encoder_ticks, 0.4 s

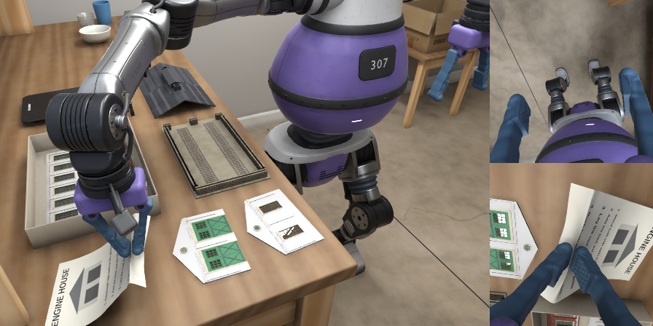R joints 100 62 -117 36 -69 83 -17, 495 -699 95, 2 5 -100, -19 -98 -5, 1. L joints 96 5 -82 86 95 -99 82, 444 -42 197, 0 0 -100, 0 -100 0, 100. Torso joints 241. Camera 930 -698 533, -75 31 -59, 39 92 -1
3182,2753,713,2458,1263,2997,1850,1,3141,2103,1113,3024,3134,925,2979,100,241

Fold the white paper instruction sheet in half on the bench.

3248,2790,756,2431,1308,3043,2152,0,3141,2103,1113,3025,3134,925,2980,100,241
